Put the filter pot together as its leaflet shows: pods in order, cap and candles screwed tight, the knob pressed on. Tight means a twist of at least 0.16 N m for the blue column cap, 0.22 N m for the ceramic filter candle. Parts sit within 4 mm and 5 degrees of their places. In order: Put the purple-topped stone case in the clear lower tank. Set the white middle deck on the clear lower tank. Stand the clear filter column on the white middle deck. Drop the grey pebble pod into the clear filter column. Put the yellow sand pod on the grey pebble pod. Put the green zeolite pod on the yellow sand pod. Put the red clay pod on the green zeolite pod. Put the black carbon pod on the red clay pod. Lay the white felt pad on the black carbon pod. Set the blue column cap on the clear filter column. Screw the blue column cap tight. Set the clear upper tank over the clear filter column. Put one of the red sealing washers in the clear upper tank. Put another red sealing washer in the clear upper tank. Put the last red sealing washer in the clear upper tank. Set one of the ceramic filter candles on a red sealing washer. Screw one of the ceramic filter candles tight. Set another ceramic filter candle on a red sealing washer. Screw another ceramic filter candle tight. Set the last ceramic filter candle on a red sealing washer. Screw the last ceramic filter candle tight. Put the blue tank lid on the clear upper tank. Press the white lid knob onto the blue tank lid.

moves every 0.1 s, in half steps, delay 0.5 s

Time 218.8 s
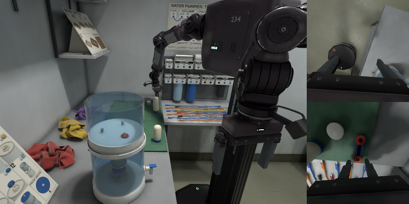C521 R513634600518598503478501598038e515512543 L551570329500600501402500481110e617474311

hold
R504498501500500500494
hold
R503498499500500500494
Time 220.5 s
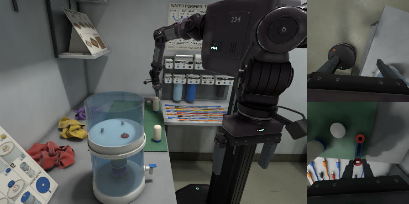C521 R513626600517598504478500598024e514499545 L551570329500600501402500481110e617474311

R481436470
R469432450e538428516
R456438434498496499500
R447448425498492499500
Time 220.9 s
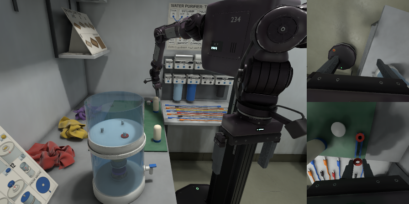C521 R514625600518598504478500598024e515496546 L551570329500600501402500481110e617474311

R443460420500492500500
R444466418500490500500
R446470415500488500500
R448474414500488500500
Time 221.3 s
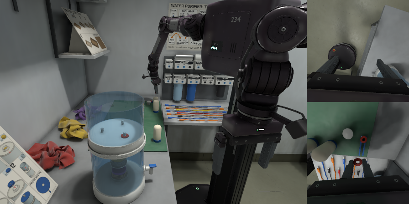C521 R508611593517598504478499598024e524480550 L551570329500600501402500481110e617474311

R449476412500486500500
R450476410498484499500e493514500
R453476410498484499500
R455478409500484500500
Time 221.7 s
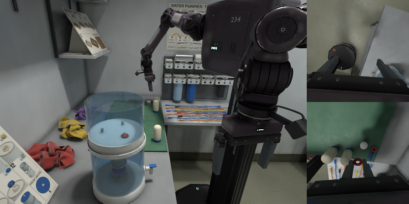C521 R495603575517598505470500596024e526474550 L551570329500600501402500481110e617474311

R459478407500482500500
R460476405500482500500
R465474406500482500500
R469474404500482500500
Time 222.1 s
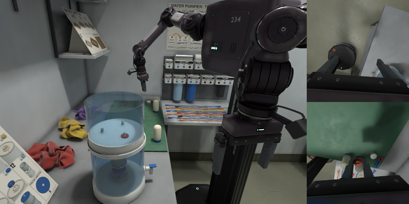C521 R483597555516598507460500592024e524476549 L551570329500600501402500481110e617474311

R474474403500482500500
R478474408500482500500
R487480438500488500500
R496490471500494500500
